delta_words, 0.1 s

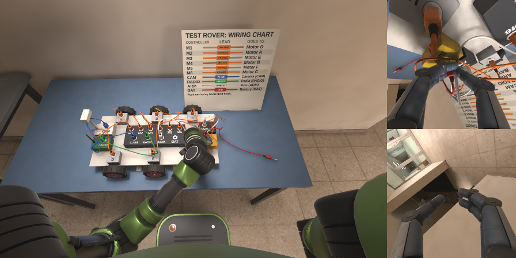R 857 438 33, 87 44 22, -50 78 38, 26, tips 0 -22 146, 12 21 147, -12 21 147. L 43 704 372, 31 80 51, -63 -23 74, 0, tips 0 10 145, 12 3 142, -12 -12 146. Base. Head -1 60. Camera 1647, 0 87 50, 100 0 0

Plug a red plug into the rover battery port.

R right 0 open 1t500500500i500500500m500500500 L right 1 down 10 tipaway 0t500478488i500509495m500526487 B500500500
